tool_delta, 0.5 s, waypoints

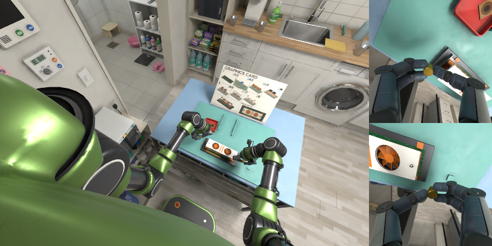R 329 856 271, 0 100 0, 99 0 -11, 8, tips 0 -12 128, 12 13 130, -12 12 130. L 101 856 426, -1 100 0, 99 1 13, 7, tips 0 12 128, 12 -14 130, -12 -12 130. Base. Camera 948, 0 85 53, 100 0 0

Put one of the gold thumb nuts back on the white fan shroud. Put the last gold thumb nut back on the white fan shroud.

R543466503500500453492t500504498i500495498m500497498 L469548504500500453493t500494497i500506497m500506497 B500500500
